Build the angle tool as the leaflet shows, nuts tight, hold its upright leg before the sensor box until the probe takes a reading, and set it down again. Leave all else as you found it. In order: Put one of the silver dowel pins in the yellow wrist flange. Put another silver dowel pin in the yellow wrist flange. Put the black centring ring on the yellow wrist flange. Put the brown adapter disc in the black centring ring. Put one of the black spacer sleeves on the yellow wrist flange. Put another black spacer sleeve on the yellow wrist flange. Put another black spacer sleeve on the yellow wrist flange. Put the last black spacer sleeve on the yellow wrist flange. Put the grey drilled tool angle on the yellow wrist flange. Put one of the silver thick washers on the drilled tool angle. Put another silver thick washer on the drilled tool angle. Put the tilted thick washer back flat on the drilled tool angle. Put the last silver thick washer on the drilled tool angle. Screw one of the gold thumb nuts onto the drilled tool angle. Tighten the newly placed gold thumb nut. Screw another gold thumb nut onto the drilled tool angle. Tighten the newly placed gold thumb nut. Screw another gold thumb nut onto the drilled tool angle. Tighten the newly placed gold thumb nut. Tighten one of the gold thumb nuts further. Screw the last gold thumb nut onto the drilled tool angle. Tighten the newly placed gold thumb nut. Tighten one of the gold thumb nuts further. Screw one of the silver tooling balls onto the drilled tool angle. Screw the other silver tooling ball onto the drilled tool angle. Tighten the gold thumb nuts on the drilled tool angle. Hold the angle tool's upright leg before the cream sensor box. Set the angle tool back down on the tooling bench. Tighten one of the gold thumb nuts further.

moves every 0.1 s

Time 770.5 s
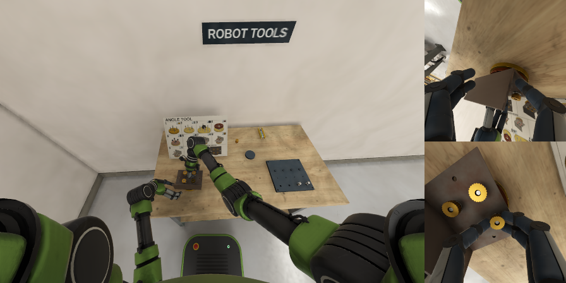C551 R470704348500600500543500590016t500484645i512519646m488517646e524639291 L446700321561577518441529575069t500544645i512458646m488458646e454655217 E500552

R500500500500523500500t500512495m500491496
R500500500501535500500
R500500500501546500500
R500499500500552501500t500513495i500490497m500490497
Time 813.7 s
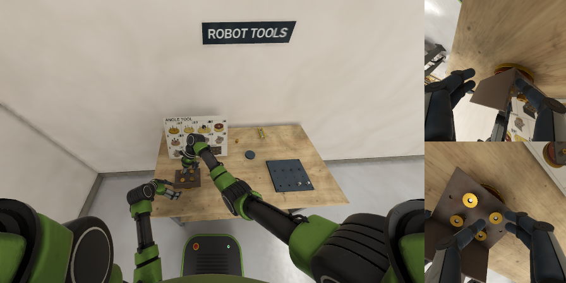C551 R466700351500600500565500576033t500474645i512524647m488524647e524639292 L446700321561577518441529575069t500544645i512458646m488458647e454655217 E500552

hold
R501501499
R500502498
R500506497
R501509497
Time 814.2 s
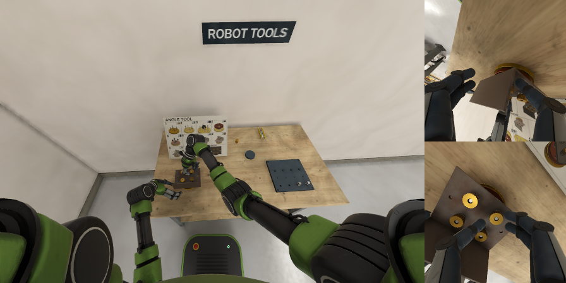C551 R466701351500600500565500576033t500474645i512524647m488524647e524639292 L446700321561577518441529575069t500544645i512458646m488458647e454655217 E500552

R501511498
R501512499
R501509499
R500506499
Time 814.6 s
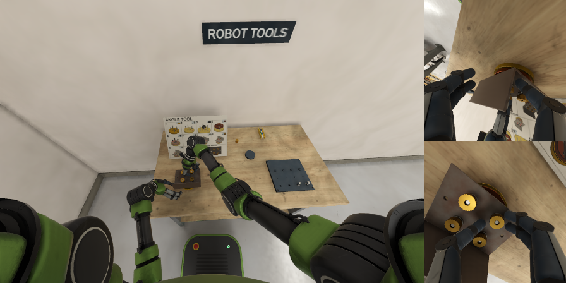C551 R466704351500600500565500576033t500474645i512524647m488524647e523639292 L446700321561577518441529575069t500544645i512458646m488458647e454655217 E500552

hold
hold
R501500499
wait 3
Rt500504500i500496500m500496500
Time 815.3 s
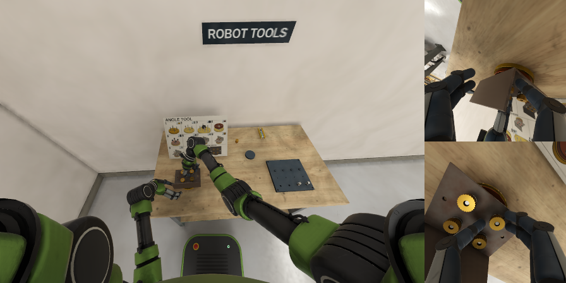C551 R466705351500600500565500576033t500475645i512524647m488524647e523639292 L446700321561577518441529575069t500544645i512458646m488458647e454655217 E500552

Rt500505500i500495500m500495500
Rt500505500i500495500m500495500
Rt500505500i500495500m500495500
Rt500505500i500499500m500495500
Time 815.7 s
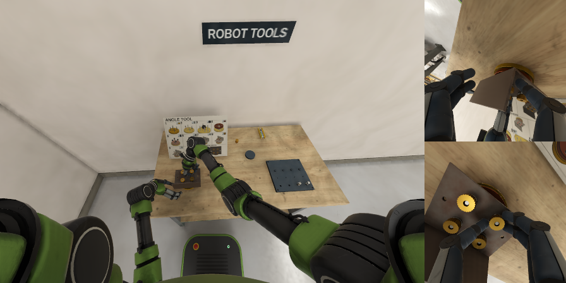C551 R466705351500600500565500576021t500481645i512519647m488518647e523639292 L446700321561577518441529575069t500544645i512458646m488458647e454655217 E500552

Rt500503499i500497499m500498499
Rt500511496i500490497m500491497
Rt500513494i500488496m500489496
Rt500515494i500487496m500488496
R500499499500503501500t500515494i500487495
R500499499500507501500t500514494
R500499499500511500500t500513494
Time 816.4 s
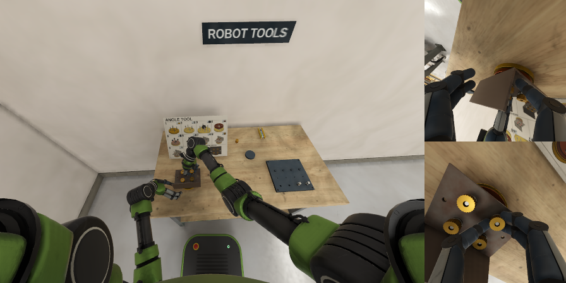C551 R466705351500600500567500575015t500485644i512517646m488516646e524639291 L446700321561577518441529575069t500544645i512458646m488458647e454655217 E500552

R500499499500513500500i500488496
R500499499500513500500
R500499498500512501500t500516493i500485495m500487495
R500501499500509500500t500511496i500487496m500494498
